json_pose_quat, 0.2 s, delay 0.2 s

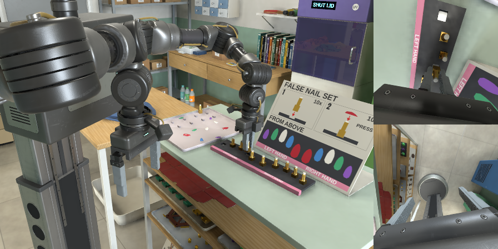R 362 -135 1097, 0 0 -100, 0 -100 0, 110. L 404 481 900, 0 0 -100, 37 93 0, 17. Base. Camera 754 -617 1489, -45 80 -40, 87 49 -1
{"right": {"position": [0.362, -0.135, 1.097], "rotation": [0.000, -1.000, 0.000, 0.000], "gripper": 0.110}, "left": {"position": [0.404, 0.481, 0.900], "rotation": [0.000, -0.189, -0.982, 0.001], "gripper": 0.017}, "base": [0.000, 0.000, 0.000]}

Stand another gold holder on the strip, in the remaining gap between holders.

{"left": {"position": [0.405, 0.481, 0.883], "rotation": [0.000, -0.185, -0.983, 0.001], "gripper": 0.009}}
